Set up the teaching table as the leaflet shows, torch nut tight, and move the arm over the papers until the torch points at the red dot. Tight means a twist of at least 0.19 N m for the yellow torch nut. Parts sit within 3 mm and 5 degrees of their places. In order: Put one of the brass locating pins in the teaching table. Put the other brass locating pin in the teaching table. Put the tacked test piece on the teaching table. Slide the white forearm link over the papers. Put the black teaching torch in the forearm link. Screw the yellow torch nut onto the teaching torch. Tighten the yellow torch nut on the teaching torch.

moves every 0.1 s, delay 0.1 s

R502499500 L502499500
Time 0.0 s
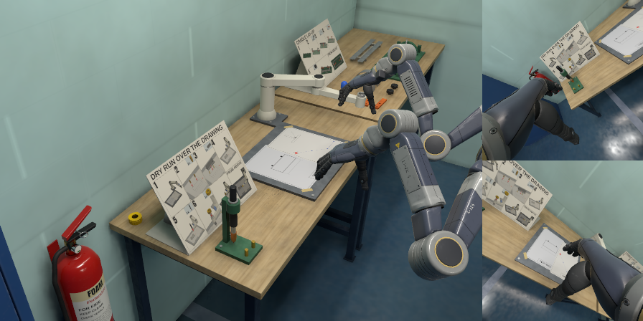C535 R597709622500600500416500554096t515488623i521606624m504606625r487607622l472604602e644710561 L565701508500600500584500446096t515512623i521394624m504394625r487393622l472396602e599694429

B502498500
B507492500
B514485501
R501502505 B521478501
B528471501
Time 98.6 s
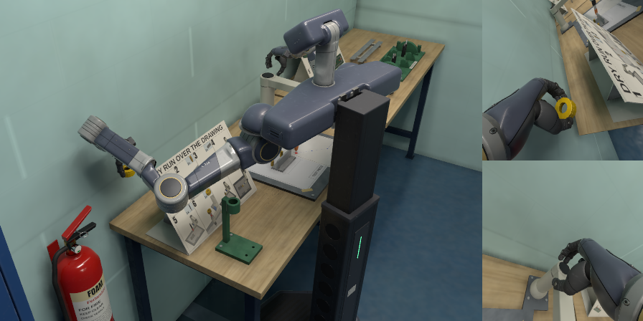C535 R534724738477594525435466568041t515519624i523574625m506575625r490540566l478539559e596750683 L405740579500600499469499405040t515480624i524425625m506425625r490458556l478458551e450719515

L504463487500482500500e507484485
L504475486501482500500
L504485487501483500500
L503493491500487500500
L502497494500491500500
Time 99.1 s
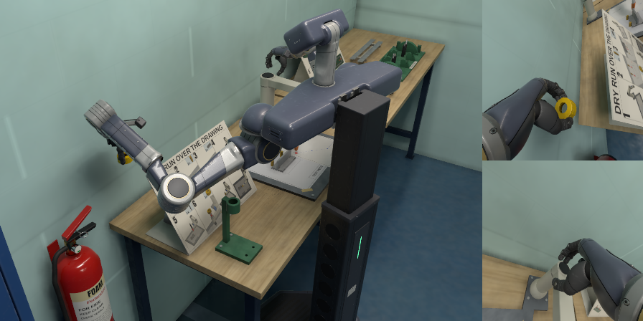C535 R534724738476594525435466568041t515519624i523574625m506575625r490540566l478539559e596750683 L406725572500600500500500400040t515480624i524425625m506425625r490458556l478458551e455712507

L502498497
L502499499500499500500
hold
hold
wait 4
R501498500 L501498499
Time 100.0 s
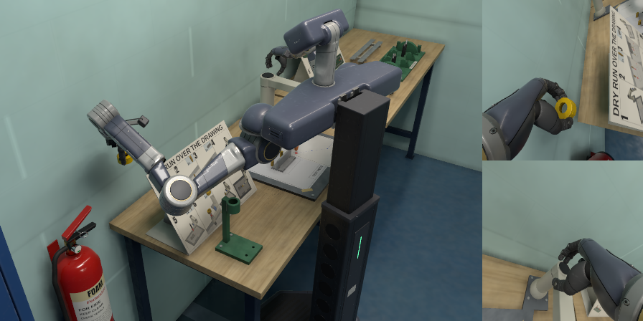C535 R534724738477594525435466568041t515519624i523574625m506575625r490540566l478539559e596750683 L406724571500600500506500400040t515480624i524425625m506425625r490458556l478458551e456713505

R501494500e500495500 L501494499e500494500
R502489499e500489500 L502488500e500488500
R502484499e500484499 L502483500e500483500
R502480499e499480500 L502479499e499479501
R501475500e499476502 L501475499e498476502
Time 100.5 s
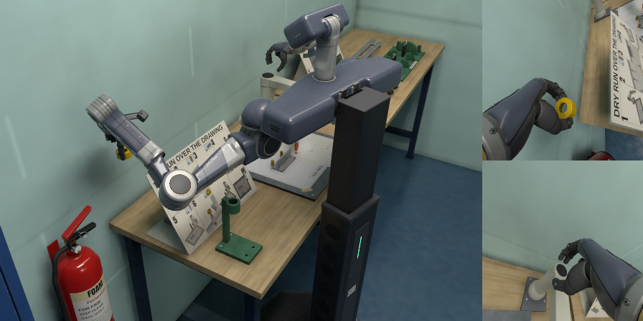C535 R534718738477594525435466568041t515519624i523574625m506575625r490540566l478539559e596746683 L406719571500600500506500400040t515480624i524425625m506425625r490458556l478458551e456708505

R501474500e499475503 L501474500e498476502
R501475500e499476502 L501475500e498477502
R501478500e499478501 L502477500e499478501
R502479499e499479500 L502478500e499479501
R502478499e500479500 L501478499e499479501
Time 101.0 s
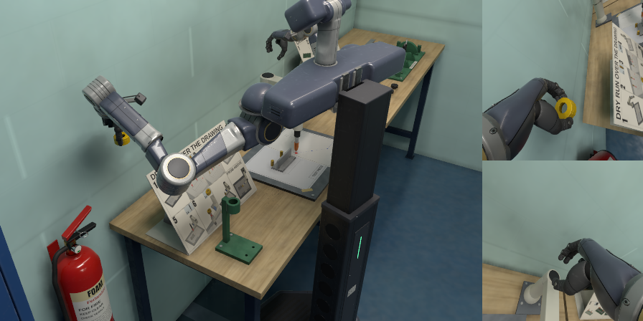C535 R534705738477594525435466568041t515519624i523574625m506575625r490540566l478539559e595733684 L406706571500600500506500400040t515480624i524425625m506425625r490458556l478458551e456696505

R501478499e500478500 L501478499e499478501
R501478500e500478500 L502478499e499478501
R502478500e499479500 L502478500e499478501
R502479500e499479500 L501478500e499478501
R501479499e500479500 L501478500e499479501
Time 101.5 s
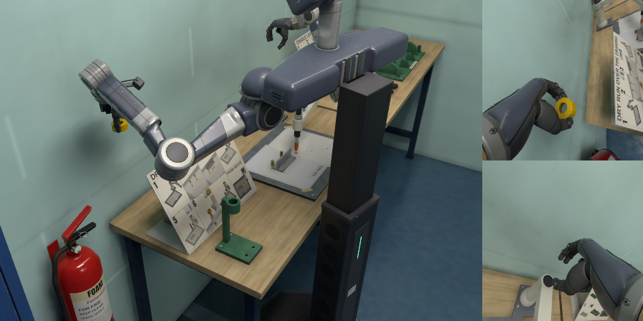C535 R534693738476594525436466568041t515519624i523574625m506575625r490540566l478539559e595721684 L406694571500600500506500400040t515480624i524425625m506425625r490458556l478458551e456684505

R501480499e500480499 L502479499e499479501
R502479500e500480500 L502479499e499479501
R502479500e499480500 L502479499e499479501
R502479500e500480500 L501479500e499479501
R501479499e500479500 L501479500e499479501
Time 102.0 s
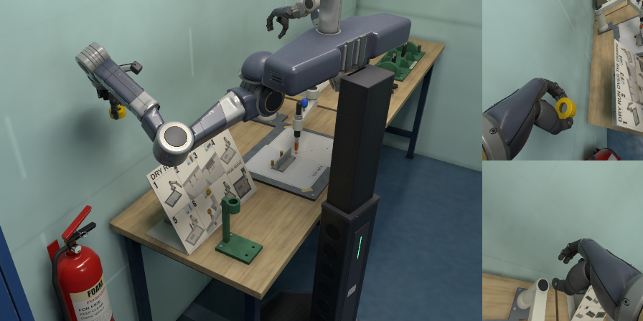C535 R534682738476594525435466568041t515519624i523574625m506575625r490540566l478539559e595710684 L406683571500600500506500400040t515480624i524425625m506425625r490458556l478458551e456673505

R501481499e500481499 L502480500e499480501
R502485499e500484496 L502484500e500483500
R502491500e500490497 L501490499e500489500
hold
hold
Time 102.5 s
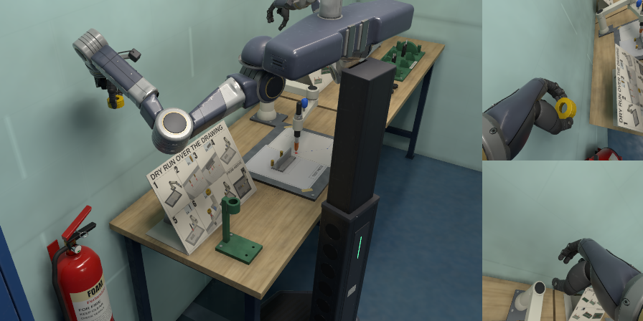C535 R534675738477594525435466568041t515519624i523574625m506575625r490540566l478539559e596701683 L406675571500600500506500400040t515480624i524425625m506425625r490458556l478458551e457663505

hold
L502498500
hold
B500499500
B498495499
B495487497
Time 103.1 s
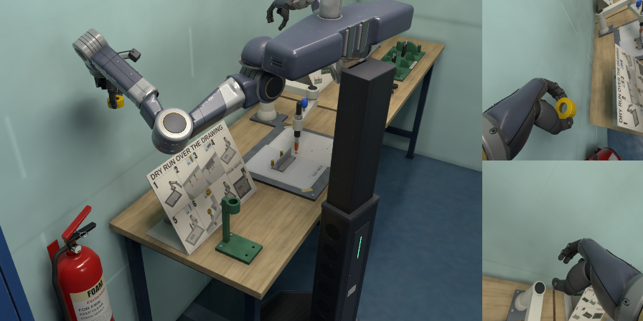C535 R534675738477594525435466568041t515519624i523574625m506575625r490540566l478539559e596701683 L406675571500600500506500400040t515480624i524425625m506425625r490458556l478458551e457663505

B491477496
R507500502 B487468494
B484460493
B482453491
B480447490
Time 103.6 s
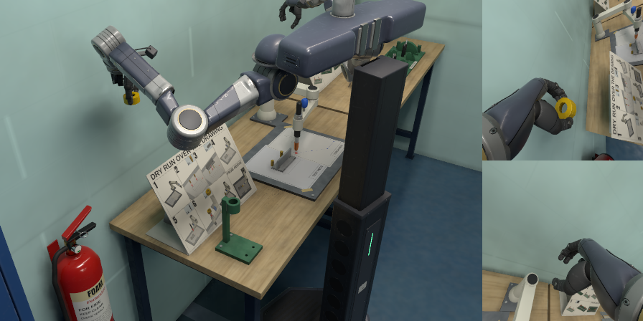C535 R550675744477594525437466569041t515519624i523574625m506575625r490540566l478539559e612701688 L420675579500600500504500400040t515480624i524425625m506425625r490458556l478458551e469663512

B477443489
Li498509499m500508498r500499500 B476440489
B475438489
B475436489
B475436488
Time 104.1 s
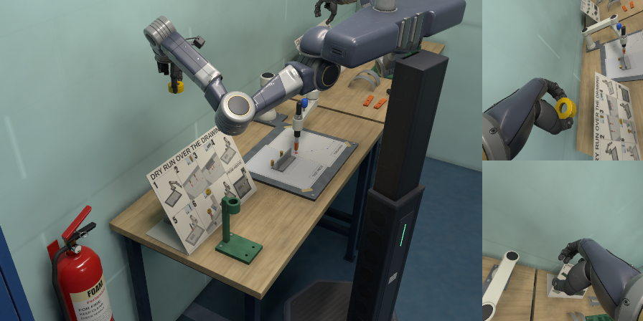C535 R593675758478594526440466572041t515519624i523574625m506575625r490540566l478539559e655701700 L455675599500600500499500400040t515480624i523425626m507425625r490457556l478458551e505663532

B476439488
B477442489
B479446490
B481452491
B484459492
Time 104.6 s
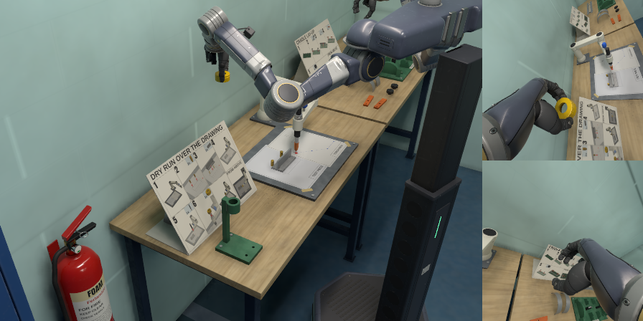C535 R633675770479594527443466575041t515519624i523574625m506575625r490540566l478539559e691701709 L489675617500600500495500400040t515480624i523425626m506425625r490457556l478458551e533663547

B487466494
B490474496
B493483497
hold
hold
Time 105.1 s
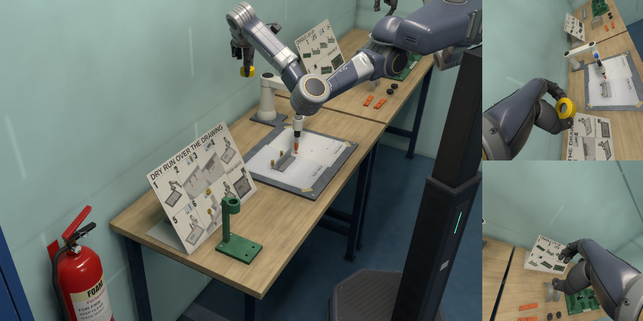C535 R651675774479594527444466576041t515519624i523574625m506575625r490540566l478539559e705701712 L504675624499600500493500400040t515480624i523425626m507425625r490457556l478458551e545663552

Lt500483497i499510498
hold
hold
hold
hold
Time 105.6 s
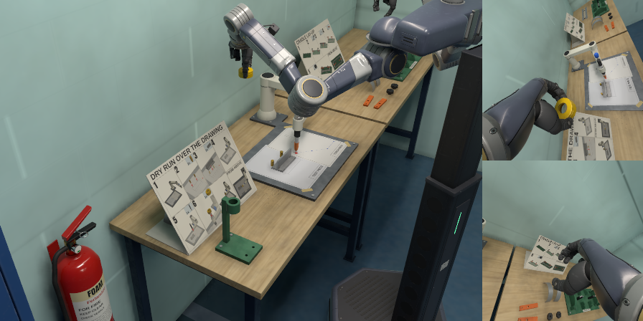C535 R649674773480594528444466576041t515519624i523574625m506575625r490540566l478539559e705701712 L502675623500600500493500400040t514481624i523426626m507425625r490457556l478458551e545663552

hold
hold
hold
L502503506500497500500
L506507516500494500500
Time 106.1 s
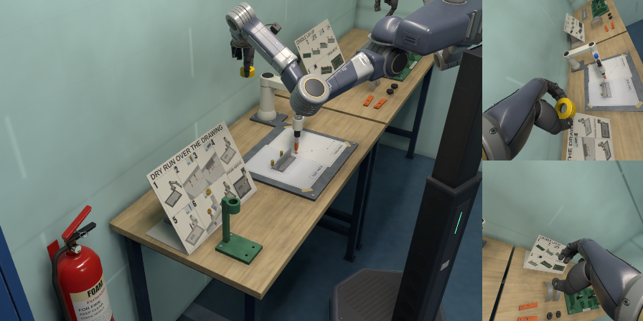C535 R650675774480594528444466576041t515519624i523574625m506575625r490540566l478539559e705701712 L503675624500600500493500400040t514481624i523426626m507425625r490457556l478458551e545663552

L512512527500490500500
L515517536500486500500t502483496i499509498
L517520542500484501500e496508509
L518521543500484501500e494505512
L519521542501483500500e493505514
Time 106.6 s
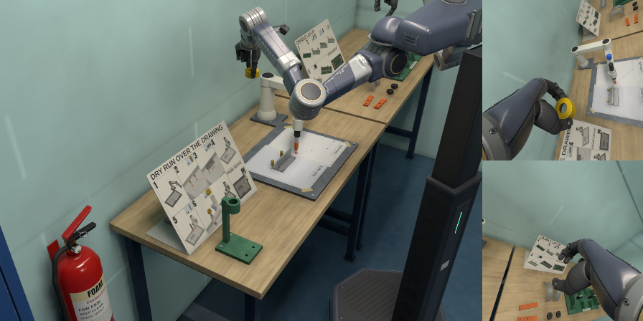C535 R650675774480594528444466576041t515519624i523574625m506575625r490540566l478539559e705701712 L509683639500600499514499401040t514481624i523426625m507425625r490457556l478458551e544668555

L521521541501483500500e492505516
L524522540501483500500e490503521
L526522539501482500500
L529522537500482500500
L531522534500482501500
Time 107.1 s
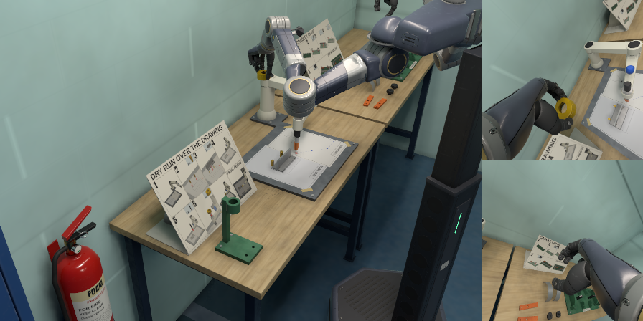C535 R650675774480594528444466576041t515519624i523574625m506575625r490540566l478539559e705701712 L520695662500600500545500411040t515481624i523425625m507425625r490457556l478458551e539670565

L535522531500482501500
L538521527501482500500e492506541
L540521523501483500500e494505543
L541522520500484500500e498509548
L541525519500484500500e502513550
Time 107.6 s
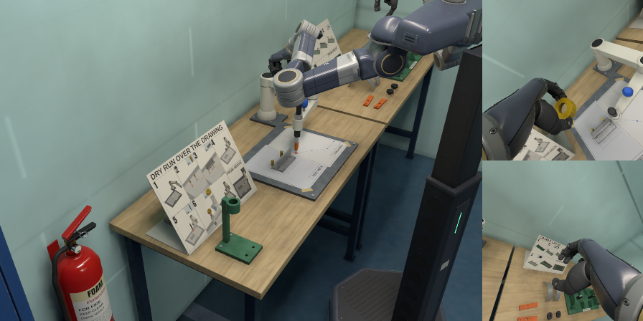C535 R650675774480594528444466576041t515519624i523574625m506575625r490540566l478539559e705701712 L540708678500600500571500430040t515481624i523425625m507425625r490457556l478458551e535673586

L537529518500485500500e507517547
L526536512500490500500t503483497e509518531
L515539506500494500500e508518513
L505531501
L501521498
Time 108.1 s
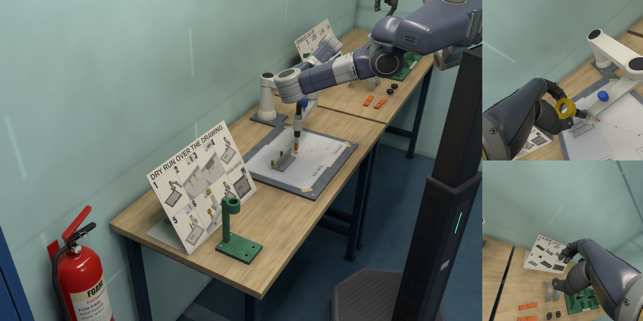C535 R651675774480594527444466576041t515519624i523574625m506575625r490540566l478539559e705701712 L556725686500600499585500447040t516481624i523425625m507425625r490457556l478458551e538682604

L500510497
hold
hold
hold
hold
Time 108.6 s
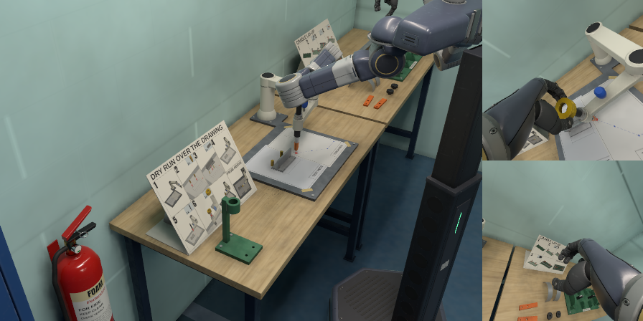C535 R650675774480594528444466576041t515519624i523574625m506575625r490540566l478539559e705701712 L556731686500600499585500448040t516481624i523425625m507425625r490457556l478458551e540685604

L500499499
L499499499
hold
Lt500483497
hold
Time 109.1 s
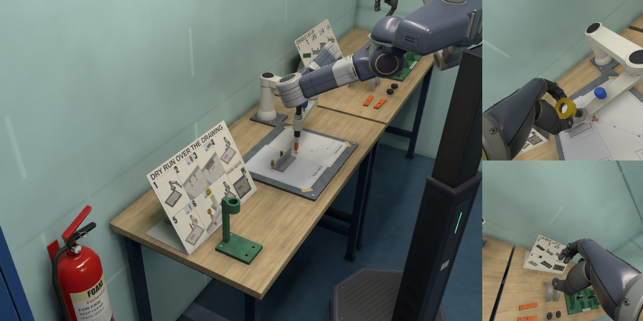C535 R650675774480594528444466576041t515519624i523574625m506575625r490540566l478539559e705701712 L556731686500600499585500448040t516481624i523425625m507425625r490457556l478458551e540684604

hold
L501503498
L502507498
L501510498
L500513499
